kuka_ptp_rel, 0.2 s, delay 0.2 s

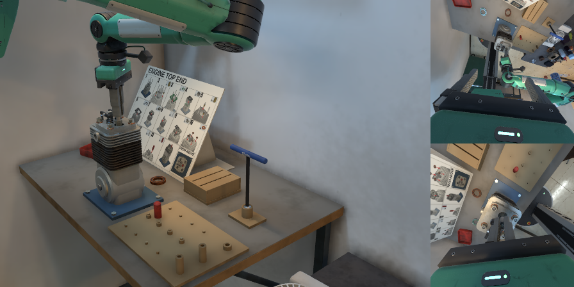R joints 67 38 -96 126 63 -85 -26, 392 -118 251, 0 0 -100, -90 -44 0, 9. L joints 112 -3 -119 51 -27 103 -135, 603 -61 559, -55 -7 -83, -1 -100 9, 110. Torso joints 820. Base. Camera -347 -987 610, 74 56 -38, 60 -80 -1

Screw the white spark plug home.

R: PTP_REL {A1 -2.91, A2 0.36, A3 2.98, A4 0.34, A5 -1.36, A6 -1.51, A7 23.97}
R: GRIP(6.7)
L: PTP_REL {A1 -0.03, A2 -0.03, A3 -0.01, A4 -0.05, A5 -0.01, A6 0.00, A7 -0.01}
